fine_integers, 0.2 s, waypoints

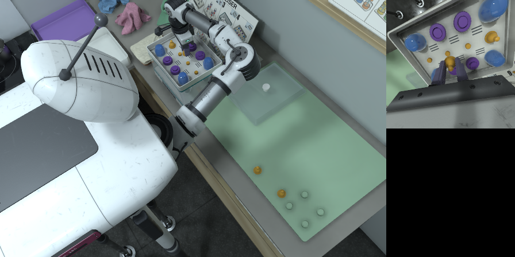R 576 401 225, 0 0 -100, 15 99 0, 23. Base. Camera 175 -487 1261, 19 47 -86, 83 -55 -12
57552,40071,22469,2421,31288,-23,2271,0,0,0

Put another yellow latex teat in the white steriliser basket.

57201,44291,21410,2412,31251,83,0,-12,5,0
